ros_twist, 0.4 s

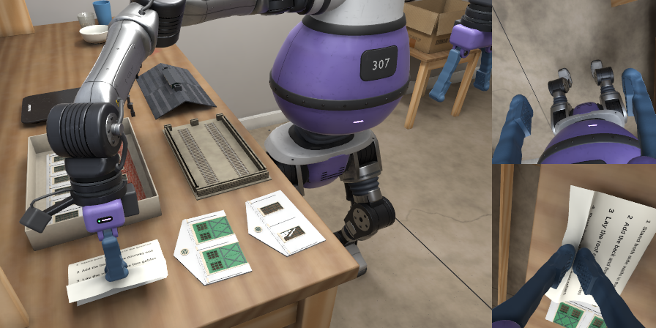R 511 -727 77, 22 -5 -97, -97 0 -22, 1. L 443 -42 197, 0 0 -100, 0 -100 0, 100. Camera 930 -698 533, -75 31 -59, 39 92 -1

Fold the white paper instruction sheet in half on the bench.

right_twist: {linear: {x: -0.086, y: 0.001, z: -0.078}, angular: {x: 0.01, y: 0.42, z: -0.02}}
right_gripper: {position: 0.000}
left_twist: {linear: {x: 0.000, y: 0.000, z: 0.000}, angular: {x: 0.00, y: 0.00, z: 0.00}}
left_gripper: {position: 0.100}
